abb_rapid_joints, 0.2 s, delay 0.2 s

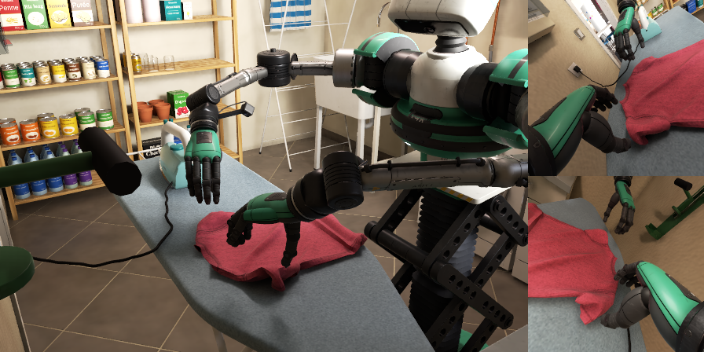R joints 97 49 -93 84 120 -49 -43, 592 -134 957, 7 15 -99, 42 89 17, 71, tips 15 4 125, 21 90 126, 4 90 125, -13 91 122, -27 92 108. L joints 94 46 -88 74 126 -52 -51, 618 139 967, 7 -23 -97, -41 88 -24, 71, tips 15 -4 124, 21 -90 125, 4 -90 125, -13 -91 122, -27 -90 109. Torso joints 237. Base. Camera 963 750 1388, -45 -80 -38, -87 50 -2
T_ROB_R: MoveAbsJ [97.1,49.2,-92.8,83.6,119.6,-48.5,-42.8], vmax, fine, tool0;
T_ROB_R: g_MoveTo 71.3;
T_ROB_R: Set_thumb [14.7,3.9,124.6];
T_ROB_R: Set_index [21.3,90.0,125.6];
T_ROB_R: Set_middle [3.6,90.3,125.2];
T_ROB_R: Set_ring [-12.7,90.8,121.6];
T_ROB_R: Set_little [-27.4,91.8,108.1];
T_ROB_L: MoveAbsJ [94.1,45.8,-88.4,74.0,126.0,-51.8,-51.0], vmax, fine, tool0;
T_ROB_L: g_MoveTo 71.3;
T_ROB_L: Set_thumb [14.7,-3.8,124.2];
T_ROB_L: Set_index [21.3,-90.3,125.3];
T_ROB_L: Set_middle [3.6,-90.0,125.4];
T_ROB_L: Set_ring [-12.6,-90.8,121.7];
T_ROB_L: Set_little [-27.3,-90.3,108.8];
Set_torso [236.8];
Set_base [0.0,0.0,0.0];

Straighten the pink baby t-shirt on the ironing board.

T_ROB_R: MoveAbsJ [94.6,49.1,-92.0,82.8,123.9,-48.2,-50.6], vmax, fine, tool0;
T_ROB_R: g_MoveTo 78.3;
T_ROB_R: Set_thumb [14.7,0.0,124.6];
T_ROB_R: Set_index [21.3,93.6,125.6];
T_ROB_R: Set_middle [3.6,92.2,125.2];
T_ROB_R: Set_ring [-12.7,92.7,121.6];
T_ROB_R: Set_little [-27.4,94.3,106.9];
T_ROB_L: MoveAbsJ [90.1,44.9,-84.9,71.8,129.9,-52.7,-59.2], vmax, fine, tool0;
T_ROB_L: g_MoveTo 78.3;
T_ROB_L: Set_thumb [14.7,0.1,124.2];
T_ROB_L: Set_index [21.3,-92.1,125.2];
T_ROB_L: Set_middle [3.6,-93.7,125.4];
T_ROB_L: Set_ring [-12.6,-92.7,121.7];
T_ROB_L: Set_little [-27.2,-94.9,106.6];
Set_base [-0.2,0.0,0.0];
